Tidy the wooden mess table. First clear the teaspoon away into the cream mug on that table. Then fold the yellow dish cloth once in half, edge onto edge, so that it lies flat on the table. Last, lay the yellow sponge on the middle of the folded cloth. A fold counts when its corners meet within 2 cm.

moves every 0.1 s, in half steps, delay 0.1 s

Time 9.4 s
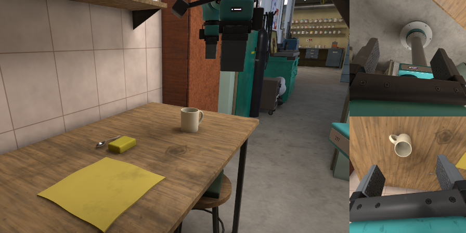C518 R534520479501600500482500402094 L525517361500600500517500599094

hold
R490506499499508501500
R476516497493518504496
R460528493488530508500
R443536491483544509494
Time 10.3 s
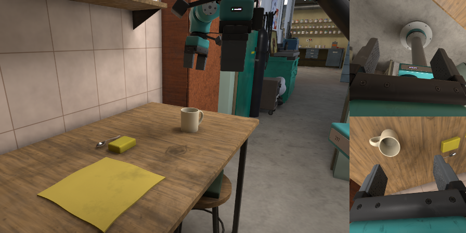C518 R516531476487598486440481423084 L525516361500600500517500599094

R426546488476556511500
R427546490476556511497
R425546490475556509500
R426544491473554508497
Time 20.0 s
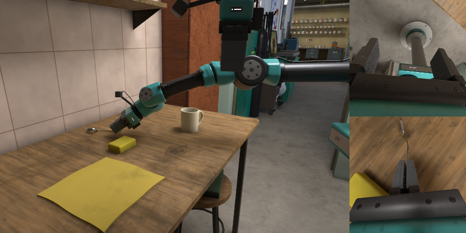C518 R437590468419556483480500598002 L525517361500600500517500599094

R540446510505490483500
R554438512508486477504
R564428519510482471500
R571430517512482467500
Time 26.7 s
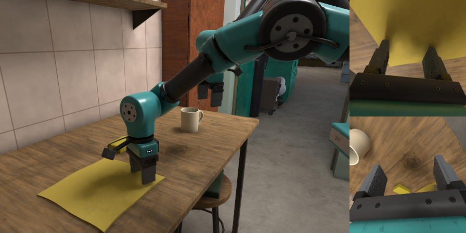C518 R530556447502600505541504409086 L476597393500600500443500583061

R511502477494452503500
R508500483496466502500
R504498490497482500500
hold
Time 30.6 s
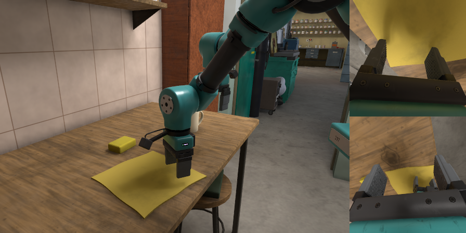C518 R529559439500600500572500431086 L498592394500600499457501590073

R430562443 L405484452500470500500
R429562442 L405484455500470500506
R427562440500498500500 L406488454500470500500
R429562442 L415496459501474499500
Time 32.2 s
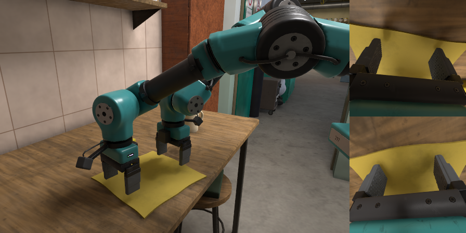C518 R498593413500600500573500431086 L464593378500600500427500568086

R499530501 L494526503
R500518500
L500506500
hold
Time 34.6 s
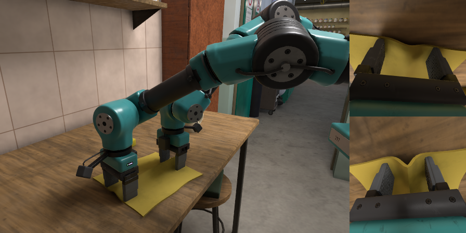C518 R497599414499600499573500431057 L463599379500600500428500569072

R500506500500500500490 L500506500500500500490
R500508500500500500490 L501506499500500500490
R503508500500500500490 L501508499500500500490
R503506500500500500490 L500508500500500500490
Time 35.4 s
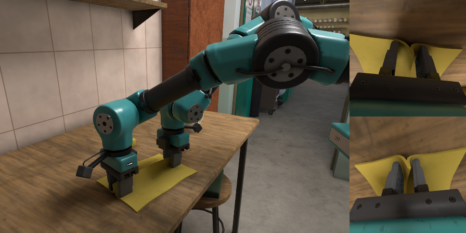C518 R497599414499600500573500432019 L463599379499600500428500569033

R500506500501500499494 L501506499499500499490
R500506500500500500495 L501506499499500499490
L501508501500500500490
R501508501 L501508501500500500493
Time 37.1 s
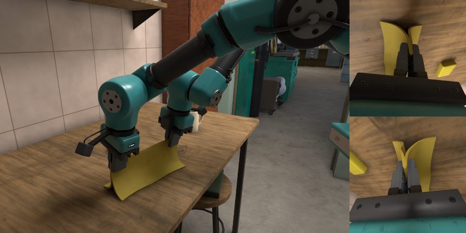C518 R496580416481597517571525434005 L461581380482597517430475567006

R491464513516500518500 L486460509516500518500
R492474509512502511500 L489472506512500514500
R495486506507502507500 L493484502
L496494499
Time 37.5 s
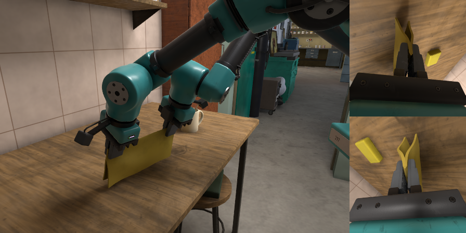C518 R494573418471592527567540437005 L459573382471592527434460563006

hold
hold
hold
hold
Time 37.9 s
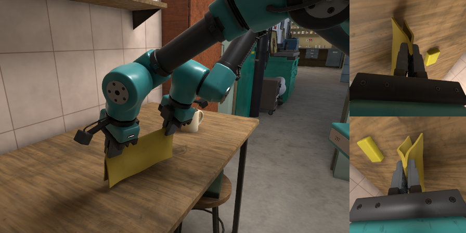C518 R494573418470591527567540437005 L459573382471592527434460563006

hold
hold
hold
hold
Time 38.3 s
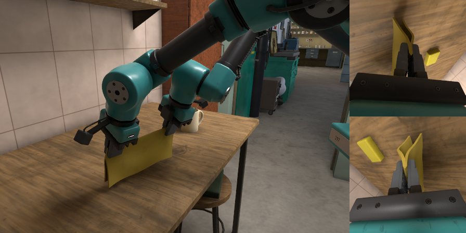C518 R494573418470591527567540437005 L459573382471592527434460563006

hold
hold
hold
hold
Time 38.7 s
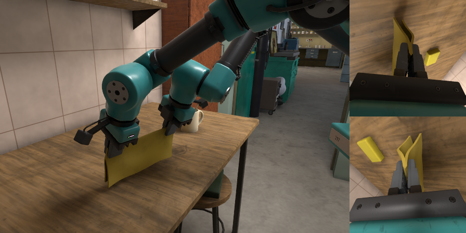C518 R494573418470591527567540437005 L459573382471592527434460563006

hold
hold
hold
hold
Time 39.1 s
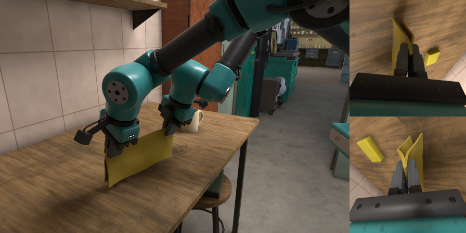C518 R494573418470591527567540437005 L459573382471592527434460563006

hold
hold
hold
hold
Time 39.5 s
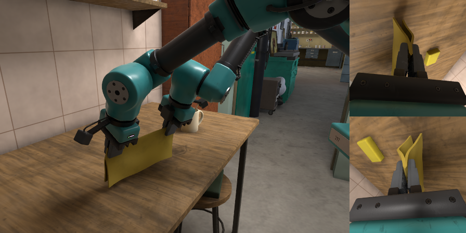C518 R494573418470591527567540437005 L459573382471592527434460563006

hold
hold
hold
hold
R512518492 L508516488501500501500
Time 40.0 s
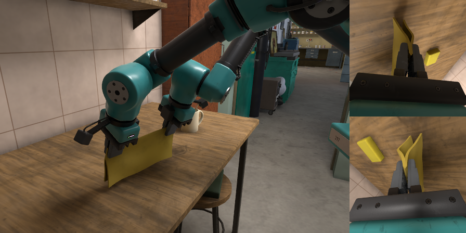C518 R494573418470591527567540437005 L459573382471592527434460563006

R525536482 L518534478
R532550475 L526548469502498504500
R534554472 L531550466
R537552469 L533548462
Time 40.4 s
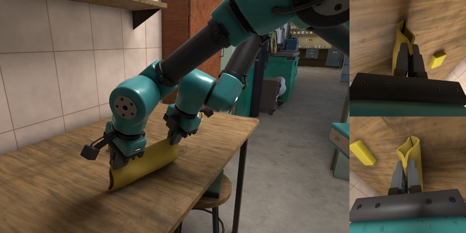C518 R499582412470591528566541437005 L465582377470591528434459562006

R537548469 L531546464
R539544470501498499500 L533542465
R537540472 L531536466
R534536472 L529532466
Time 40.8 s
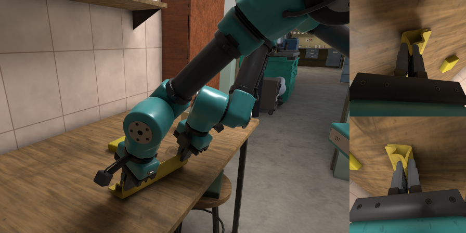C518 R507590406470591527567541438005 L472591370470591528434458562006

R530532476500502500529 L524530471501500501528
R519520488 L515518481
R508508497
hold
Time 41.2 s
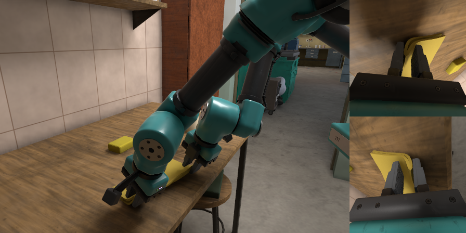C518 R511595402470591528567541438025 L475595366469591529434458562022

hold
hold
R500498500 L501498499
R507484493 L507484493
R512468487 L514468488
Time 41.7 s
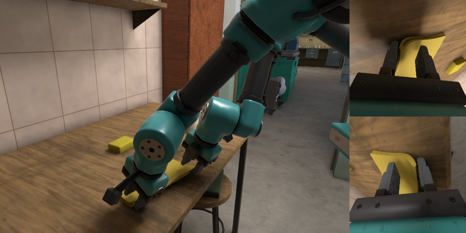C518 R511594402470591528567541438034 L476594366469591529434458562034

R508464491 L508464491
R497472500 L500474503
R473488508 L491488527
R455506510 L487506546
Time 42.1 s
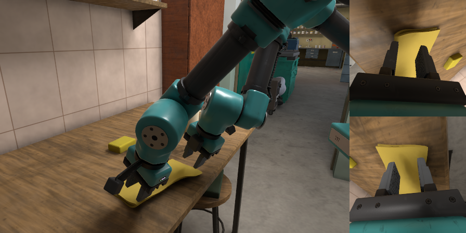C518 R512587401470591528567541438034 L477588365469591529434458562034

R465526508 L490526534
R486534503 L495534512
R497534500 L499534501
R500526500 L500524500
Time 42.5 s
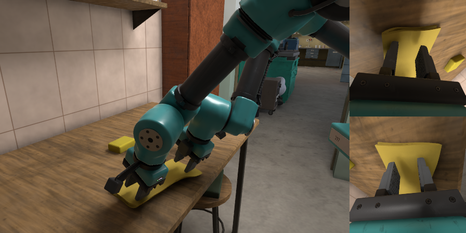C518 R506594402470591528567541438034 L475594371469591529434458562034

L500514500
R500504500
hold
hold
R503482497 L504486498
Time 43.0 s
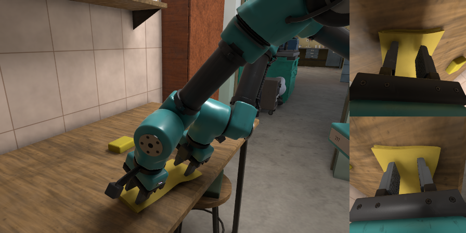C518 R506595402470591528567541438034 L475595371469591529434458562033

R504460496500502500503 L507464496
R496448502493516502500 L515440490
R485452510485534502505 L525428482499500499500
R477466516480546504500 L541426470497500497500
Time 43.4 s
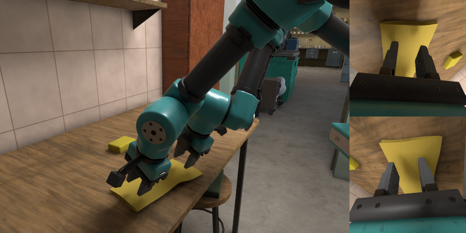C518 R505587402472592527561539431041 L478586369469591529434458562034

R471486522477552504503 L552432461497500497500
R470496527476556502500 L558432456497500497500
R468498528473556502504 L561432455497500497500
R467498527475556504500 L561434455498500496500
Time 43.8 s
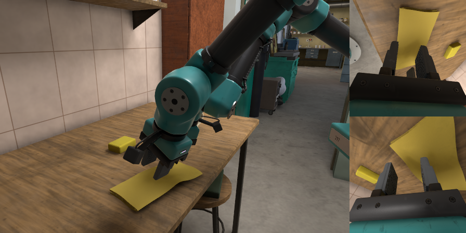C518 R499584407479596520527526407048 L489571361470592527433460563034

R467496527475556504504 L561434455497500494500
R468496525475556501500 L561434455
R467496527475554501504 L559434457497500497500
R466496525475556501500 L558434456497500497500
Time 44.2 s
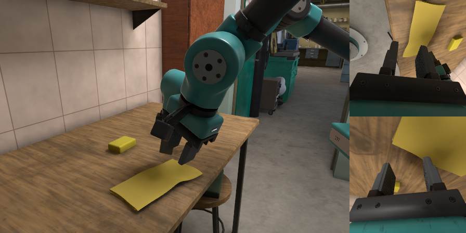C518 R492583413484598509486507401056 L502556351472593525432463564034

R466496525472556501504 L552440461497500494500
R466496525472554501500 L543452469
R466496528473554500504 L530468479
R466496525473554500500 L517484488499502499500
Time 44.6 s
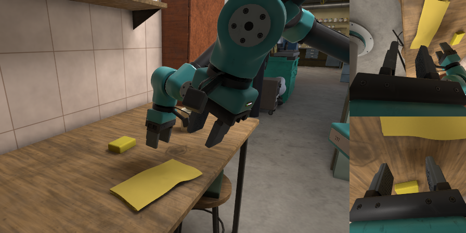C518 R485582419484599496447488416064 L512545344474594523432465564034

R464496527470554500503 L504494496
R466496525470552500500
R466494525469552498504
R463494525467552497500
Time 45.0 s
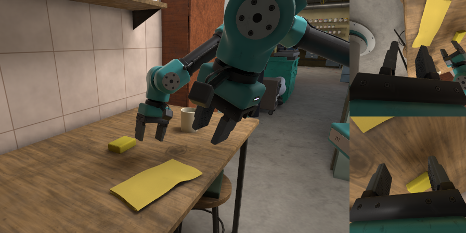C518 R476581425480596480416472454071 L513543342475594523432466565034

R461494527467552497505
R463494525467550497500
R463496528465550497504
R463494528463550496500
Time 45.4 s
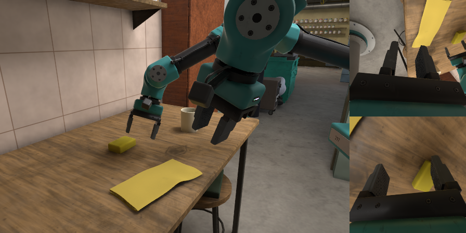C518 R468580430471589466405468497080 L513543343475594523432466565034

R463492528463548496504
R460494528463548496500
R460494528460546496504
R461492527460546496500
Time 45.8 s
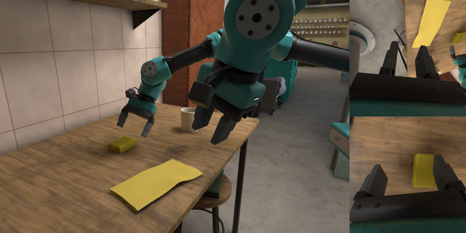C518 R459579436460579454411477539088 L513543342475594523432466565034

R461494530460546496504
R461498530462544497500
R464508530465542497500
R477526516476528497500
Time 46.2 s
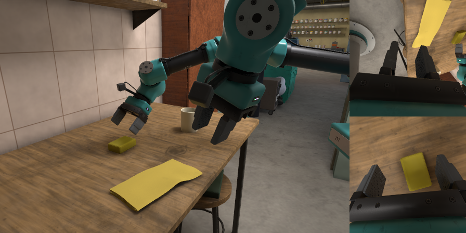C518 R452578442447568449427494568092 L513543343475594523432466565034

R490538507490512499500
R497530503
hold
hold
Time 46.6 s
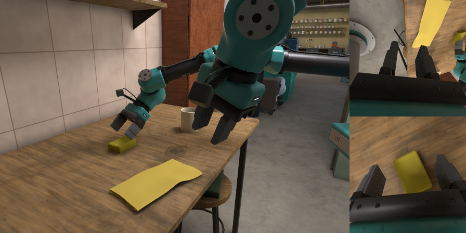C518 R450584444443565449434500575092 L513543343475594523432466565034

hold
R497520497
R494540497499500501500
R494550497
R496542499
